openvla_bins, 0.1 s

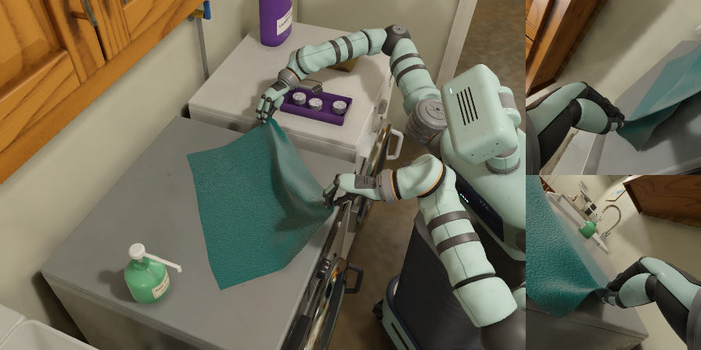R 4 -155 1303, -33 85 41, -66 10 -74, 0, tips 13 33 105, 18 42 105, 5 42 106. L 141 57 958, -43 56 71, 88 42 21, 0, tips 12 -35 105, 17 -42 105, 5 -41 106. Camera 892, -3 -69 -72

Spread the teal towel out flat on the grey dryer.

129 125 125 128 128 129 0 128 128 128 128 128 128 128 128 128 129 129 127 128 128 128 0 128 128 128 128 128 128 128 128 128
